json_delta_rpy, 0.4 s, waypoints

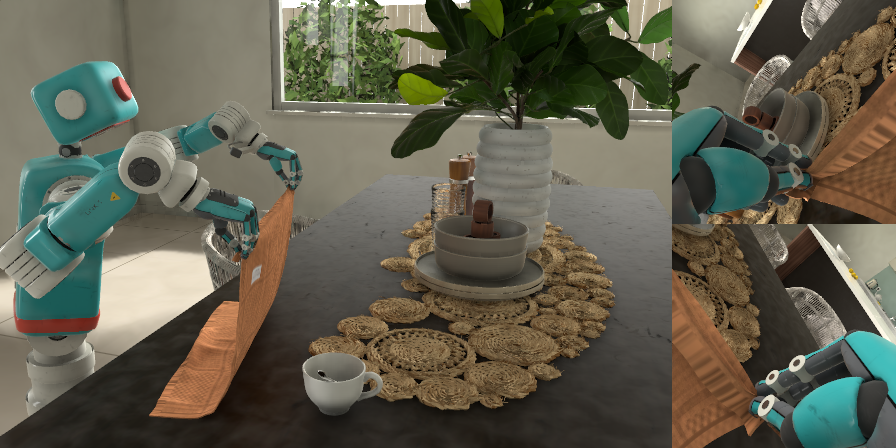R 229 -465 241, 25 7 -97, 94 -27 22, 0, tips 12 23 81, 15 32 83, 2 29 83, -8 28 80, -18 30 72. L 428 -126 242, 23 -13 -96, -84 48 -26, 0, tips 9 -28 83, 15 -33 83, 2 -35 83, -8 -28 80, -18 -30 72. Camera -2 -1212 480, 42 87 -26, 90 -43 0

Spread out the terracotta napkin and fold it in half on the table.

{"right": {"position": {"x": -2.1, "y": 0.3, "z": -15.3}, "thumb": {"thumb_x": 4.3, "thumb_y": 34.7, "thumb_z": -27.0}, "index": {"index_x": -6.1, "index_y": -24.1, "index_z": -17.2}, "middle": {"middle_x": 2.2, "middle_y": -12.3, "middle_z": -8.6}, "little": {"little_x": 0.2, "little_y": 0.3, "little_z": -0.1}}, "left": {"position": {"x": -1.9, "y": -0.3, "z": -15.0}, "thumb": {"thumb_x": 8.5, "thumb_y": -40.9, "thumb_z": -33.4}, "index": {"index_x": -4.4, "index_y": 24.3, "index_z": -16.1}, "middle": {"middle_x": 2.1, "middle_y": 12.5, "middle_z": -7.3}, "ring": {"ring_x": 0.1, "ring_y": -0.6, "ring_z": 0.8}, "little": {"little_x": 0.0, "little_y": 0.1, "little_z": 0.0}}}
